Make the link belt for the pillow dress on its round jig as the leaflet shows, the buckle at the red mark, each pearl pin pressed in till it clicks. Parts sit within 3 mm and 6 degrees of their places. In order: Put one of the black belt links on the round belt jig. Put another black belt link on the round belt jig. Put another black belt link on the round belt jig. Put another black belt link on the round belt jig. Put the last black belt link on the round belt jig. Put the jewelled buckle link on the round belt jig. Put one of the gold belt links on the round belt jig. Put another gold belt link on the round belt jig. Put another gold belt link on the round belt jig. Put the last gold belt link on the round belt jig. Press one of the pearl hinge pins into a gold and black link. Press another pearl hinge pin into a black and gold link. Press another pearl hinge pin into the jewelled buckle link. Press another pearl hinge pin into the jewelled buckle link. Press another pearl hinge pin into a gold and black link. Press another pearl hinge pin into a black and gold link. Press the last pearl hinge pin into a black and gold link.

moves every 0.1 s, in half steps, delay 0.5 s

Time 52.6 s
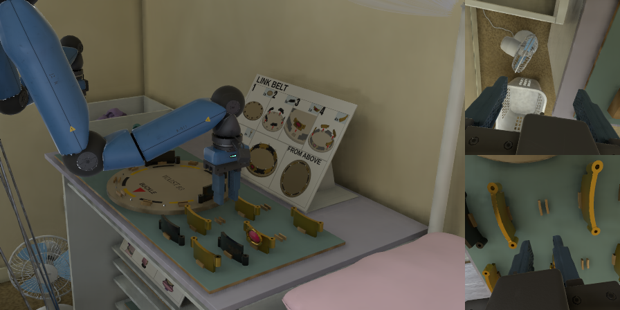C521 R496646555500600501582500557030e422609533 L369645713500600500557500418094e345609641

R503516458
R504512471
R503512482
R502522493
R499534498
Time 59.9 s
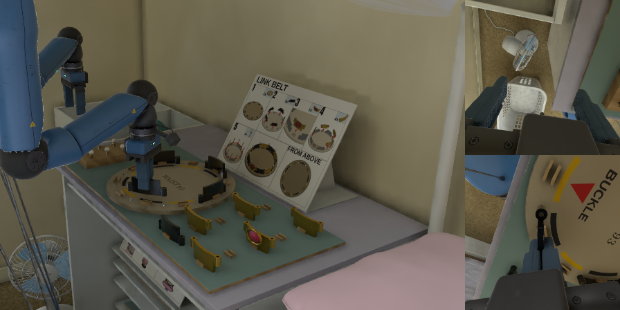C521 R446650582501600500533500595007e394607522 L369638713500600500557500418094e345602641

hold
hold
hold
R500500500
R500502500
R500504500
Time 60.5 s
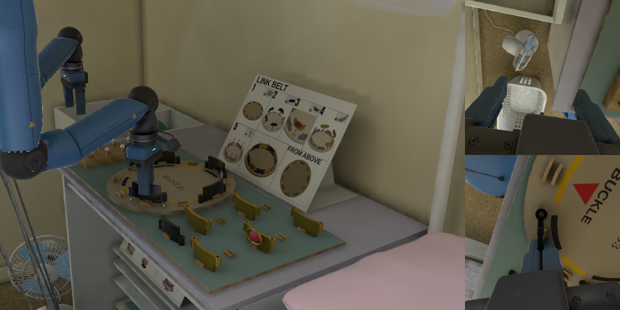C521 R446653582501600500533500594007e394607522 L369638713500600500557500418094e345602641

R500504500
R500504500
R500506500
R500506500
R500506500
R500506500
R500510500
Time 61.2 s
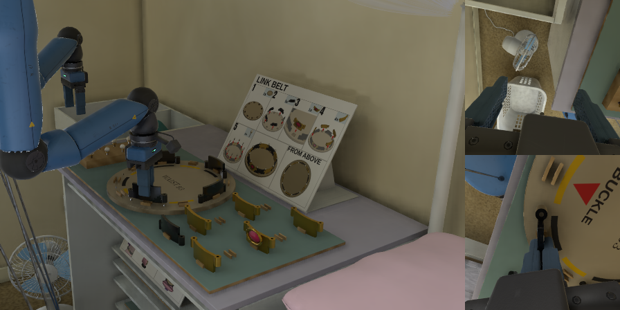C521 R446654582500600500533500594007e394607522 L369638713500600500557500418094e345602641

R500512500
R500500500
hold
hold
hold
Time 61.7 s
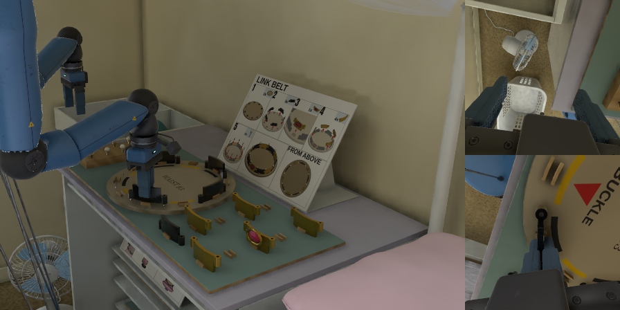C521 R446655582501600500533500594007e394607522 L369638713500600500557500418094e345602641

hold
hold
hold
R499500498
hold
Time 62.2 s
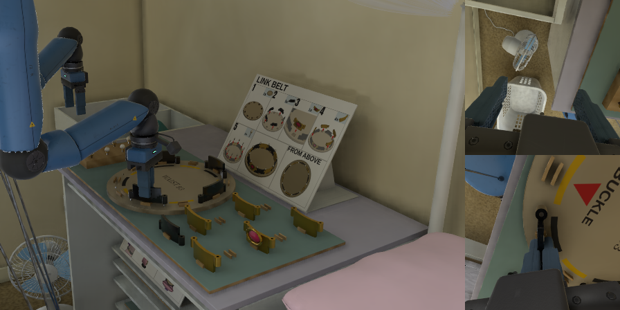C521 R446655582500600500533500594007e394607522 L369638713500600500557500418094e345602641

hold
R499502498
R499504498
R500504500
R502504499
R502504499
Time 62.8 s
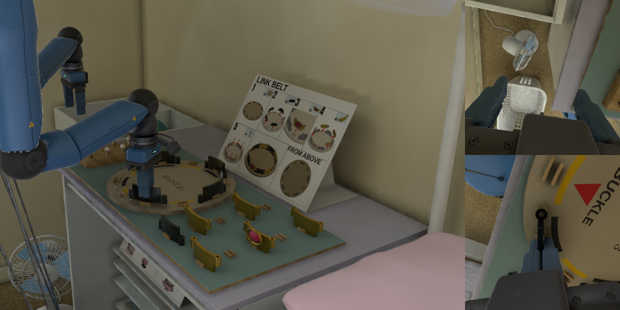C521 R446655582501600500533500594007e394607522 L369638713500600500557500418094e345602641

R500504500
R500504500
R500502500
R500502500
hold
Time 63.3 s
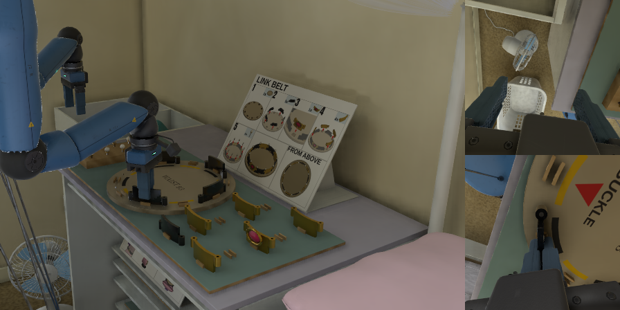C521 R446656582501600500533500594007e393607522 L369638713500600500557500418094e345602641

hold
R500502500500500500523
hold
hold
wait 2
R499498498
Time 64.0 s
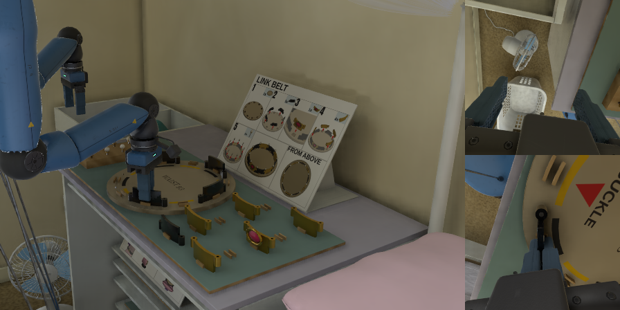C521 R446656582500600500533500594007e393607522 L369638713500600500557500418094e345602641

hold
hold
R500498500
R500490500
R500478500
R500466500
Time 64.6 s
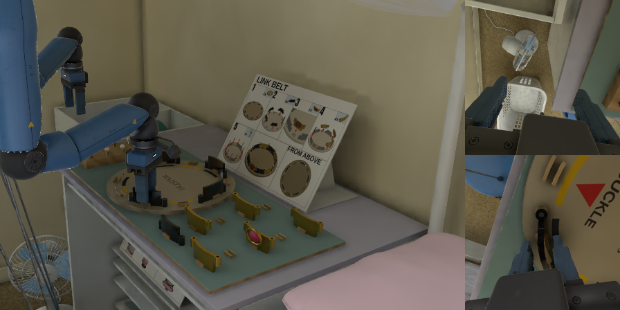C521 R446657582500600500533500594030e393607522 L369638713500600500557500418094e345602641

R502460499500502500500
R507468486500512500500
R515478469500522500500
R527484443500530500500
R537488424500536500500
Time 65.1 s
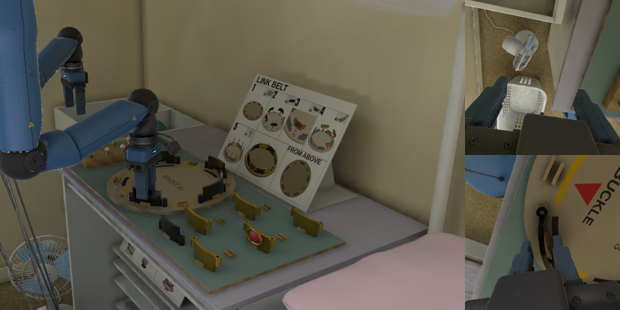C521 R446653582500600500533500594030e393607522 L369638713500600500557500418094e345602641

R541496415500536500500
R541504415497536500500
R541512415497536500500
R541518418499536498500
R532516436499532498500
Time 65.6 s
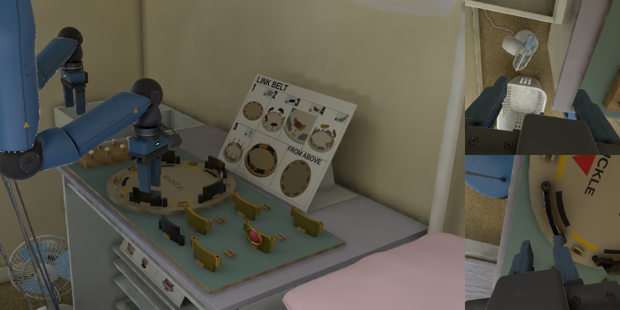C521 R451646573500600501550499587030e392607521 L369638714500600500557500418094e345602641

R522514458499526498500
R512524480499516498500
R502536493
R499538498
R498532501
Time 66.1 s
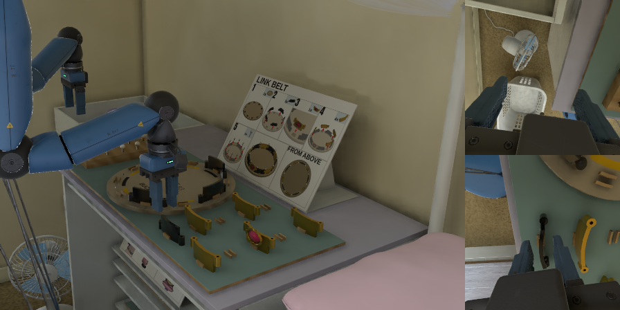C521 R461649550500600501576500565030e388606522 L369638713500600500557500418094e345602641

R498524501500500500500
R500518500
R500510500
hold
hold
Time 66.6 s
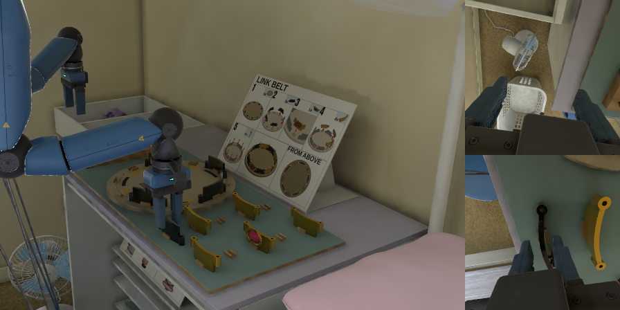C521 R463657546501600500582500557030e387606522 L369638713500600500557500418094e345602641

R500498500500500500470
hold
hold
hold
hold
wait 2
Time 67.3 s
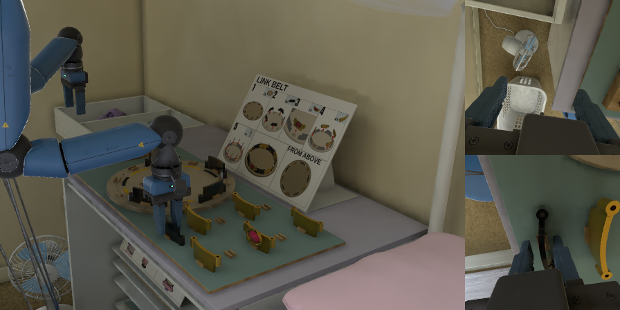C521 R463660546500600500582500557030e386606522 L369638713500600500557500418094e345602641

hold
R499490498
R499480498
R499468498
R500458500
R500454500
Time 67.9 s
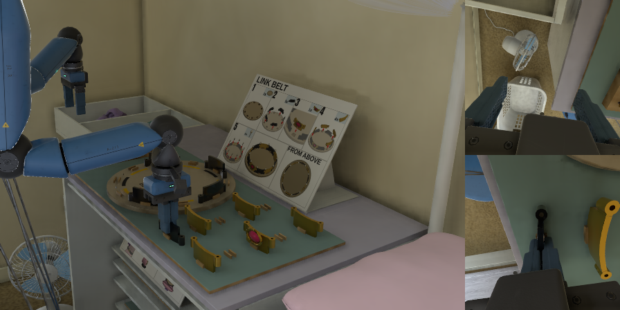C521 R463660546501600500582500557007e387606522 L369638713500600500557500418094e345602641

R500456500
R496466508500504500500
R491476518500508500500
R480480532500512500500
R472482547500516500500
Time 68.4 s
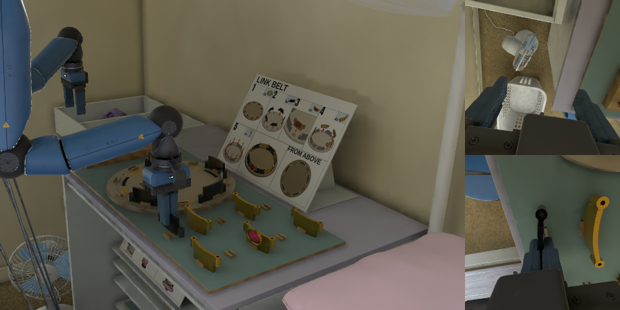C521 R463653546501600500582499557007e387606522 L369638713500600500557500418094e345602641

R462490564501518502500
R455496577501518502500
R451500584501518502500
R448500587501518502500
R448500587501518502500
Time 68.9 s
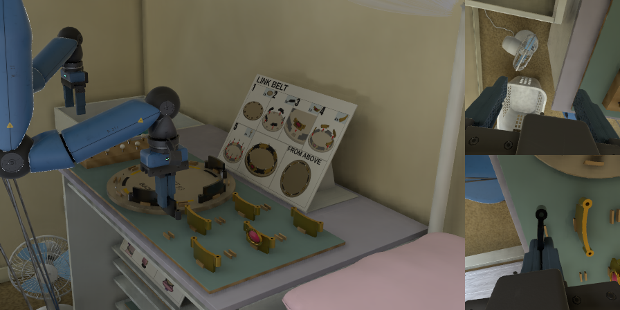C521 R461645550501600500585499552007e388606522 L369638713500600500557500418094e345602641

R449500585501518502500
R450500587501518502500
R449500588501518502500
R449500588501520502500
R449500588501520502500
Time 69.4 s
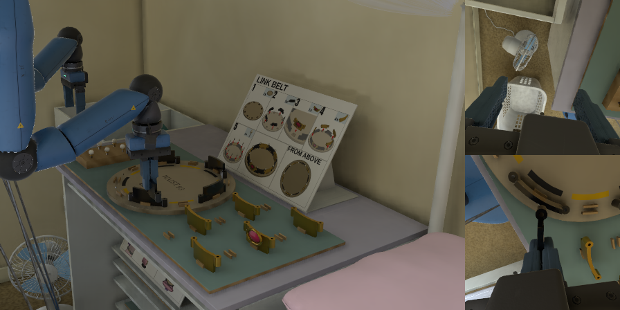C521 R449643571501600499593500537007e391606520 L369638713500600500557500418094e345602641

R449502585503518500500
R451506584502518499500
R459510572500518500500
R469512556501518502500
R480510538501514502500
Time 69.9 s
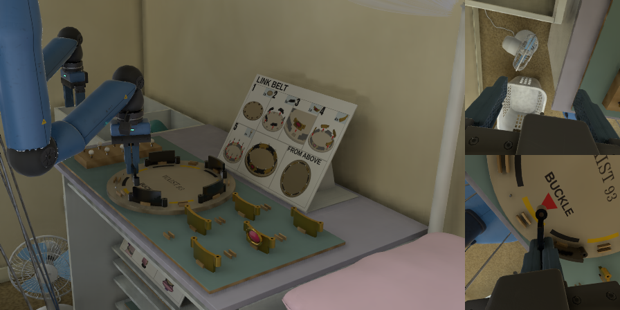C521 R435643595500600499598500520007e398607528 L369638713500600500557500418094e345602641

R488508523501510502500
R495514510
R498522501
R500524500
R500522500
